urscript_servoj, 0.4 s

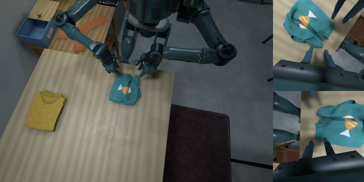R joints 64 39 -72 110 -95 84 -45, 392 -83 83, -12 30 -95, 93 36 0, 34. L joints 88 40 -98 124 -103 66 23, 377 60 107, 14 -28 -95, -90 -44 0, 36. Torso joints 345. Base. Camera 774 118 884, -33 -6 -94, -28 96 4
servoj([1.1189, 0.6865, -1.2503, 1.9212, -1.6552, 1.4718, -0.7794]) # right
rq_move(177) # right
servoj([1.5438, 0.6991, -1.7060, 2.1659, -1.7948, 1.1556, 0.3964]) # left
rq_move(172) # left
set_torso([0.345])
set_base([0.000, 0.000, 0.0000])

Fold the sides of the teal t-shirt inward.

servoj([1.0785, 0.6583, -1.2752, 1.8857, -1.6904, 1.4284, -0.8194]) # right
servoj([1.4539, 0.6495, -1.7497, 2.1237, -1.9190, 1.0900, 0.4080]) # left
set_base([0.000, 0.000, 0.0002])
